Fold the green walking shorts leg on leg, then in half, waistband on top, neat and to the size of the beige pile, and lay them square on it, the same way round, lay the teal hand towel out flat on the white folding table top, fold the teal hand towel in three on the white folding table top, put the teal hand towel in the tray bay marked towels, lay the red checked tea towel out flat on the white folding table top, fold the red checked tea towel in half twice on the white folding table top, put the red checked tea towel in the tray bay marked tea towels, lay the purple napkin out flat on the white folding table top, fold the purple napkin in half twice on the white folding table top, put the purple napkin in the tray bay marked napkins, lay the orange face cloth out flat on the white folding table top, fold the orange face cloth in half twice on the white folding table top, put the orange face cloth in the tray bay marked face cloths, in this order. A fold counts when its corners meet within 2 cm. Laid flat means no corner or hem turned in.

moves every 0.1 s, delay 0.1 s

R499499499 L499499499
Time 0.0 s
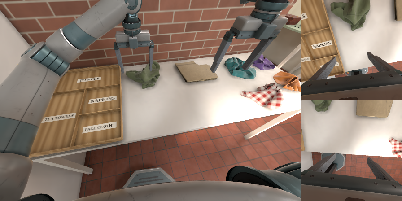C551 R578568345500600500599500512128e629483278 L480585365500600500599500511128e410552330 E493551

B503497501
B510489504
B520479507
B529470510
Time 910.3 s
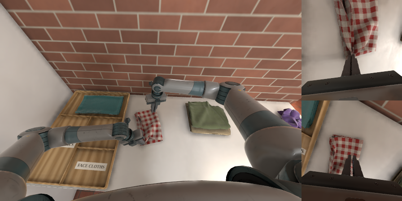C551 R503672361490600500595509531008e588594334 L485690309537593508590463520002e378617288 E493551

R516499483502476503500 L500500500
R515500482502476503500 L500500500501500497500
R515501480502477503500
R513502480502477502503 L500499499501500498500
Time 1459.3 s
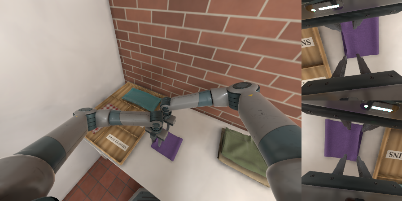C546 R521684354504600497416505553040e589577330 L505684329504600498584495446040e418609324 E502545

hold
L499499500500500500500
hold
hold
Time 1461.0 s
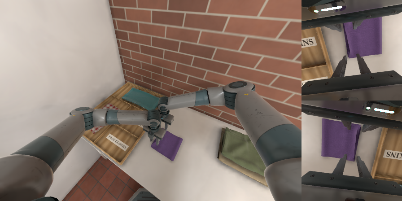C546 R520684354504600497416505553040e588577331 L504684330505600497584495446040e417609324 E502545

R501514500 L500515500
R501523500 L500524500499500499500
R501527500499500499500 L499528500
R500527500 L499528500
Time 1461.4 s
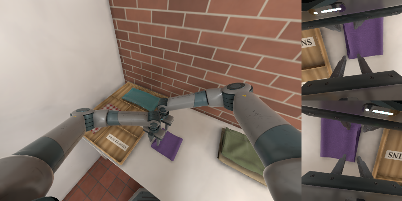C546 R520688355505600497416506553045e587579331 L504688330505600497584494446045e417611323 E502545

R500525499 L500525500
R500519499 L500519499
R500514499 L500513499
R499507499501500500500
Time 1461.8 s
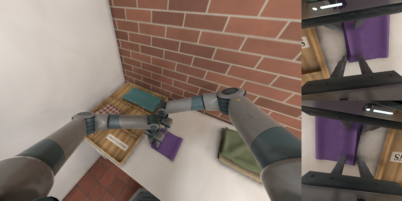C546 R520696355505600496416507553045e584585330 L504696330505600496584493446045e418615321 E502545

hold
hold
hold
hold
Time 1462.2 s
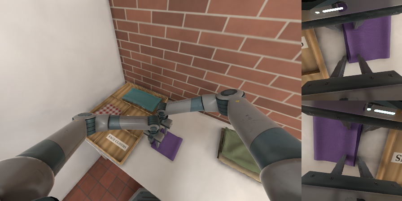C546 R520698355505600497416506554044e584586330 L504698331505600497584494446045e418615321 E502545

R500502498499500499496 L501502498500500499496
R501502498499500499492 L502502498499500499491
R502503497 L502502497
R503503497499500499495 L503502496499500499496
R504503497 L504502496499500498500
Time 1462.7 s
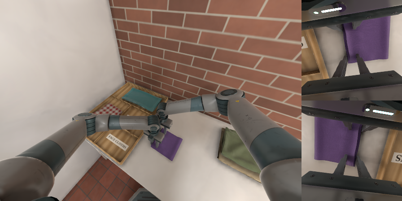C546 R520698355506600496416507554031e584586330 L504697331506600496584493446033e418615321 E502545

R505502496499500498496 L504503495499500498494
R506502495 L505503495
R506502495499500497494 L504503495499500498495
R507502494498500497500 L505503494
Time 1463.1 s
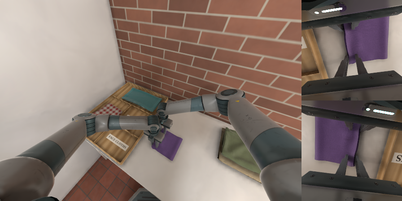C546 R521697355506600496416507553028e584586330 L505697330507600496584492446028e418616320 E502545

R506502495 L505503494498500498500
R506502495
R505502496499500498500
R505502496
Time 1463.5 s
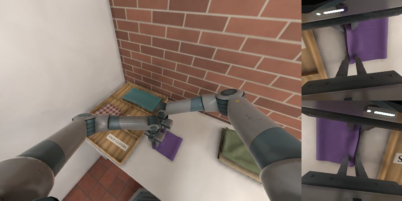C546 R522697354508600495416509554023e584586330 L506697330508600495584491447024e418616320 E502545

hold
hold
R504502497499500498495 L504503496499500498494
R503502497498500497490 L504503496498500497490
R504502497498500496500 L504503496497500496500
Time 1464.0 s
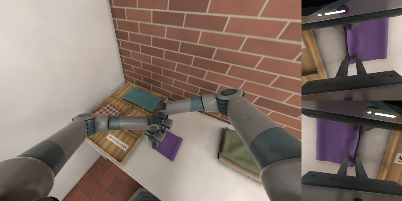C546 R522697354508600495416510554019e584586330 L506697330508600495584491447022e418616320 E502545

R503502498497500496496 L501504496497500496494
R504502497497500496500 L501504496497500496500
R504502498497500496496 L500504496497500496497
R505501498 L501503495
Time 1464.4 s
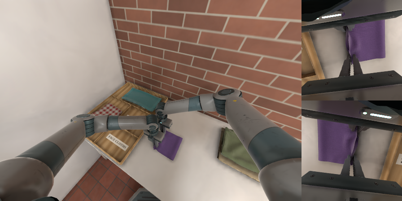C546 R522697353512599492417515553008e581586331 L507697329513599492583485447008e416617319 E502545

R506500498 L501503495
R506499498 L502501495
R506498498 L502500495
hold
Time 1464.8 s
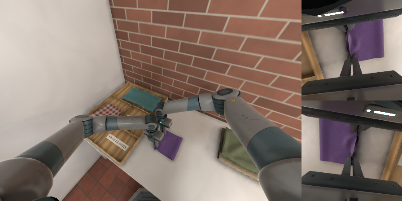C546 R523697353514599490417517553007e581586331 L508697329515598491583482447007e415617319 E502545

hold
hold
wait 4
R501498501 L499500497
R501496501 L499498497
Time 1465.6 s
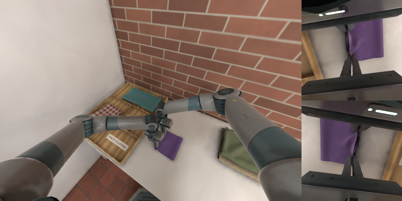C546 R524697352514599490417517553006e581586330 L508697328515598491583482447007e415617319 E502545

R500492501e497494503 L498495497
R500489501501500499490 L497492498
R500486501 L497488499e498492506
R499484501 L497485500500500500495
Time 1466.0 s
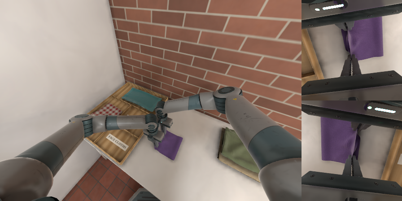C546 R523694352515598491417517553004e581583331 L507694328515598491583482447005e415616319 E502545

R498485500 L498485501
R498487501 L498487501
R499491501 L498491500
hold
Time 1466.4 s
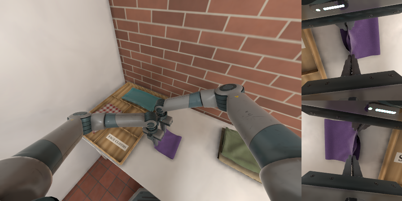C546 R523690353515598491417518553004e581581332 L507690329515598491583482447003e414613321 E502545

hold
hold
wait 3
R497496501499500499500 L498496500499500499500
R494493503498500498500 L496493502498500498500
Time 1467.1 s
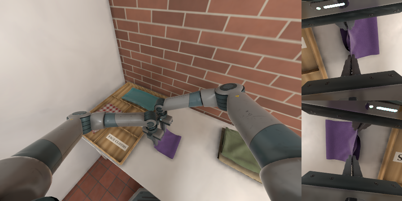C546 R523690353515598491417518553004e581580332 L507690329515598491583482447003e413613321 E502545

R491488505498500496500 L492488505497500497500
R489485507497500495500 L490484507497500495500
R486483508498500495500 L488482508497500495500
R484483510498500496500 L486482509497500496500
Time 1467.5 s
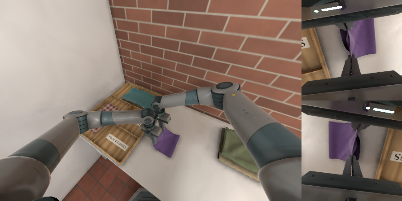C546 R520686355519597487418523552004e575579333 L504686331519597488582477448003e408611320 E502545

R483483511498500497500 L485482510498500497500
R483484512498500497500 L485483510498500497500
R486486510 L487485509
R489489507 L490489507
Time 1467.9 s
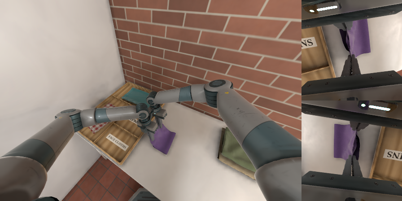C546 R515681359522596485419526552004e569578334 L500681334522596486581474448003e404608320 E502545

R494492503500500499500 L493493504499500499500
hold
hold
hold
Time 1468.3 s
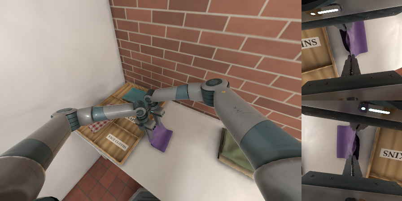C546 R513679360523596485419528552004e566577335 L498679335524596485581472448003e401607320 E502545

hold
hold
hold
R501499499 L501499499
R502499499
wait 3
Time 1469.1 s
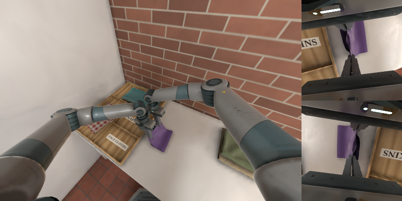C546 R513679360523596485419528552004e566577335 L498679335524596485581472449003e401607320 E502545

L501500498
hold
B500501500
B504506500
L500499499 B511516500
B519529499
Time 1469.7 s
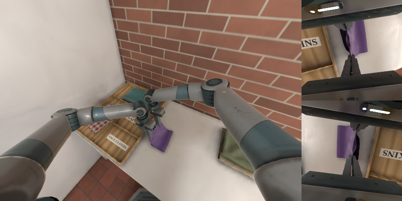C546 R513679361523596485419527552004e565577335 L497679336523596485581473448003e401607321 E502545

R496501502 B525539499
B530547499
B533551500
B534552499
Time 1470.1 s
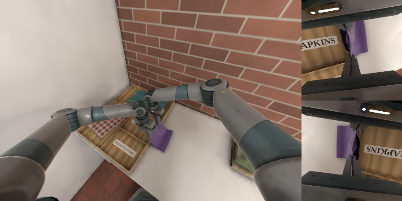C546 R513679360523596485419528552004e565577335 L498679336524596485581472449003e401607320 E502545

B532549499
B529545499
B524537499
B517527500
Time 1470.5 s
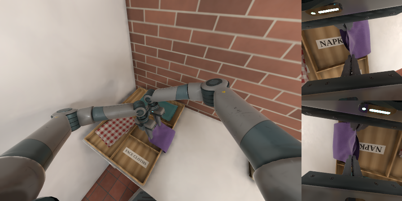C546 R513679360524596485419528552004e568577333 L498679335524596485581472449003e404607318 E502545

B510516500
hold
hold
hold
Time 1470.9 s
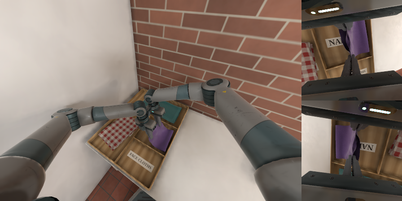C546 R514679359524596485419528552004e567576334 L499679335524596485581472449003e403607320 E502545

hold
hold
hold
hold
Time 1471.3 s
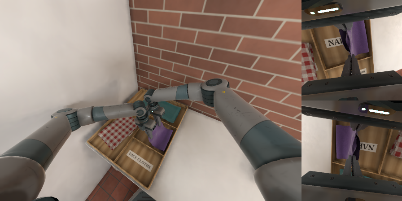C546 R513679360523596485419528552004e566577335 L498679335523596485581472449003e401607320 E502545

hold
hold
hold
hold
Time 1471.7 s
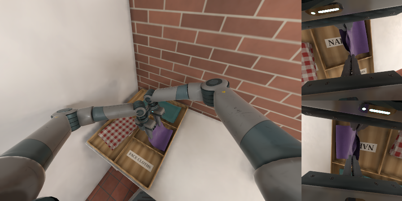C546 R513679360523596485419528552004e566577335 L498679335524596485581472449003e401607320 E502545

hold
hold
hold
hold
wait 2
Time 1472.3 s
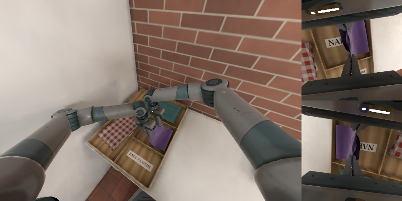C546 R513679360523596485419528552004e566577335 L498679335524596485581472449003e401607320 E502545

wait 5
R497502501500500499500 L497502501499500499500
R493506502499500498500 L493506503499500498500
R488510504498500497500 L487510504498500497500
R485513506498499496500 L484513505498499496500
R484514507498499495500 L483515506497499496500
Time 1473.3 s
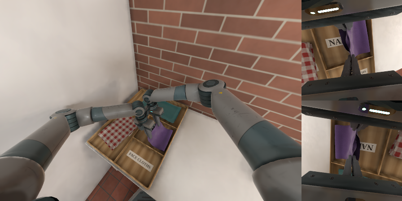C546 R511681361525595483420530551004e559580335 L495681336525595484580470449003e398608318 E502545

R485515507498499495500 L484515506497499496500
R488515506498499496500 L486515505497500496500
R489514506499500496500 L488515505498500496500
R491514505499500496500 L490514505498500496500
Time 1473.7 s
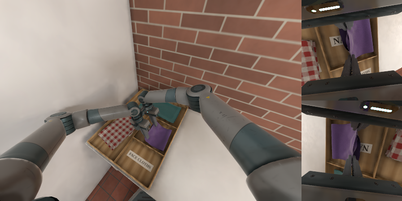C546 R507686363530594481421535550004e550584333 L491686338529594481580465450003e395609316 E502545

R492513505499500496500 L491514505498500496500
R494511504 L492511504
R495508502499500497500 L495508502499500498500
R498504501 L497504501499500499500
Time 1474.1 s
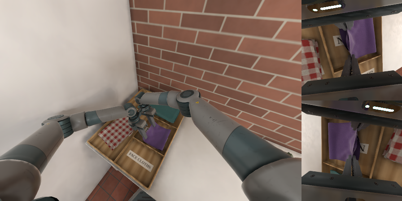C546 R504690365533592479422539549004e540589330 L488690340533592479578461451003e393611313 E502545

hold
hold
hold
hold
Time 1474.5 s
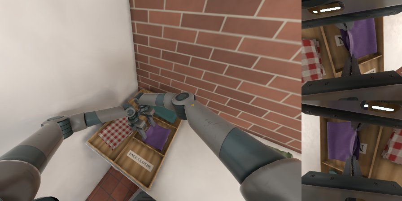C546 R503692366535591478423541549004e536591329 L487692341534591478577459452003e393612313 E502545

R500499500 L498500501
R499500501 L495500503
L495500503
hold
hold
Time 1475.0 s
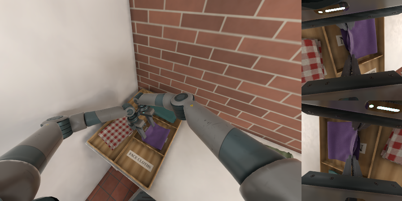C546 R502692366535591478423541549004e535591328 L486692342534591478577459452003e392611312 E502545

L500499499
hold
hold
hold
R499497501500500500514 L497498501500500500514
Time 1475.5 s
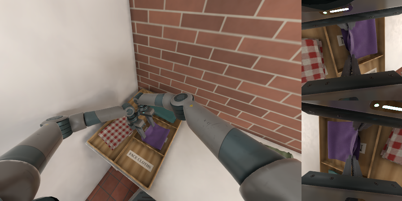C546 R502692366535591478423541549004e534591328 L485692342534591478577459452003e392611312 E502545

R495495503500500501529 L494496504501500501530
R491494505502500504500 L491494506503500504500
R489493505505500508500 L490492507505500508500
R491489505508499512500 L491489505507500512500
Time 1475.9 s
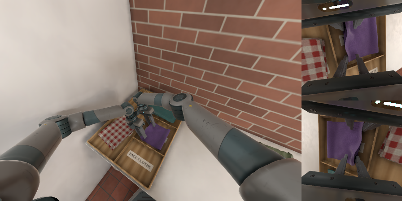C546 R501691368533592479422539549033e533591328 L484691343533592480578462451033e392610312 E502545

R494484504509500515500e549477516 L494484504509500514500
R497477501510500516500 L497478502510500516500
R499471499510500517504 L499472501510500516504
R501469497508500515500 L501471499509500514500
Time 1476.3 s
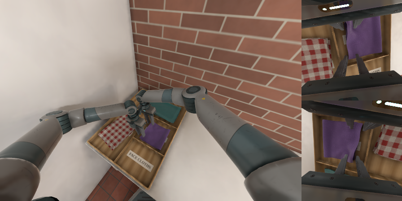C546 R498687369519598489417522552033e547585332 L481686345519598488583478448035e393606316 E502545

R502472497506500512497 L502473498507500512497e516482518
R502480497504500508500 L502481498505500508500
hold
hold
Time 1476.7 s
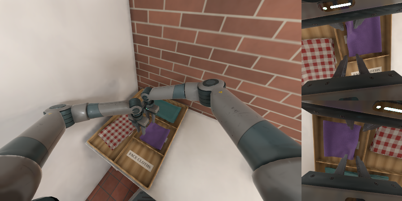C546 R498678369506600496415507553034e563577335 L481679345506600496585493447034e397601322 E502545

hold
hold
hold
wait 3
R509490494501505501500 L495495495500503500500
